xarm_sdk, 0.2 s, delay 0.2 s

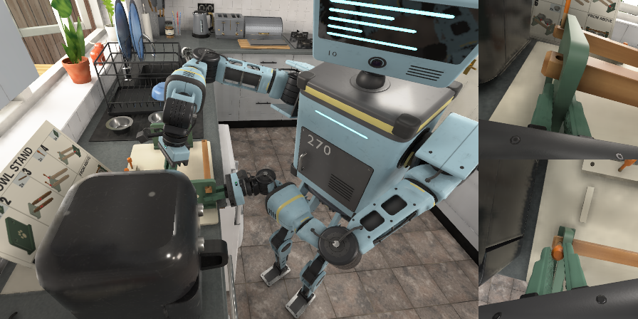R 534 -258 168, 26 -2 -97, -8 -100 0, 15. L 432 -211 54, 85 -48 -21, -49 -87 -1, 14. Base. Camera 724 281 708, -50 -57 -65, -78 62 5
right.set_servo_cartesian([533.7, -258.1, 168.0, 180.0, -14.9, -4.7])
right.set_gripper_position(112)
left.set_servo_cartesian([432.2, -210.5, 53.6, -178.3, -77.8, -31.1])
left.set_gripper_position(106)
base.move(0.0, 0.0, 0.0)

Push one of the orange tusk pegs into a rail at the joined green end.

right.set_servo_cartesian([533.4, -258.0, 154.5, 179.9, -14.7, -4.7])
right.set_gripper_position(0)
left.set_servo_cartesian([432.3, -210.6, 53.3, -179.4, -77.8, -30.1])
left.set_gripper_position(2)
